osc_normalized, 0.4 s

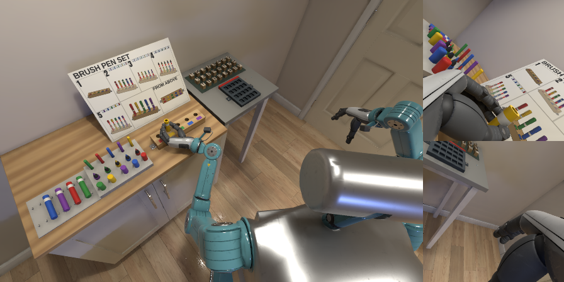R 484 -296 140, 0 0 -100, 100 0 0, 96, tips 15 -12 123, 21 106 124, 4 106 125. L 591 400 75, 90 44 1, 44 -90 1, 13, tips 15 -32 124, 21 -60 125, 5 -61 125. Base. Camera 53 309 742, 56 -11 -82, -10 -99 6

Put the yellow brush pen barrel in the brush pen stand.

[0.000, 0.000, 0.000, 0.000, 0.000, 0.000, -1.00, 0.000, 0.000, 0.000, 0.000, 0.000, 0.000, 0.000, 0.000, 0.000, 0.000, -0.001, -0.006, 0.000, 0.000, 0.000, 0.54, -0.005, 0.076, 0.013, 0.001, -0.062, 0.008, 0.000, -0.047, 0.007, 0.000, 0.000, 0.000]
